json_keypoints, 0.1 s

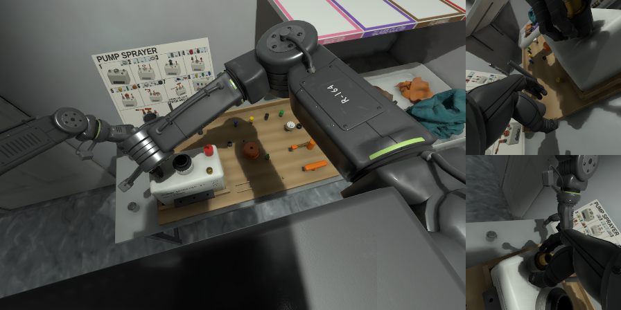R 391 140 193, -8 -6 -100, 83 54 -10, 46, tips 13 10 104, 20 68 105, 5 69 105, -8 34 55, -18 33 50. L 514 207 131, 0 0 -100, -18 98 0, 49, tips 12 -8 104, 20 -69 105, 5 -70 105, -8 -34 55, -18 -33 50. Base. Head -15 61. Camera 118 -16 682, 46 -13 -88, -26 -97 0
{"right": {"points": [400.6, 147.0, 312.6, 363.2, 122.4, 196.4, 418.4, 158.3, 189.9], "thumb": [12.9, 9.6, 104.2], "index": [20.1, 68.1, 105.1], "middle": [5.1, 68.7, 105.2], "ring": [-8.4, 33.6, 55.5], "little": [-18.0, 32.8, 50.0]}, "left": {"points": [513.8, 207.7, 250.9, 507.7, 241.4, 130.8, 520.0, 173.6, 131.0], "thumb": [12.2, -8.1, 104.4], "index": [20.4, -69.5, 105.0], "middle": [5.5, -69.7, 104.9], "ring": [-8.4, -33.9, 55.3], "little": [-18.0, -33.0, 50.1]}, "base": [0.0, 0.0, 0.000], "head": [-0.264, 1.068]}

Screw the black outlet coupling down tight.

{"right": {"points": [394.2, 148.7, 313.1, 377.0, 110.4, 195.9, 403.1, 170.9, 191.0], "thumb": [13.0, 9.4, 104.5], "index": [20.4, 67.9, 105.1], "middle": [5.0, 68.0, 105.1], "ring": [-8.4, 33.9, 54.7], "little": [-17.8, 32.9, 49.5]}, "left": {"points": [513.7, 208.1, 251.1, 507.5, 241.9, 131.0, 519.8, 173.9, 131.1], "thumb": [12.4, -8.0, 104.3], "index": [20.4, -69.6, 105.0], "middle": [5.5, -69.8, 104.9], "ring": [-8.6, -33.6, 55.0], "little": [-17.4, -33.2, 49.5]}, "base": [0.0, 0.1, 0.000]}
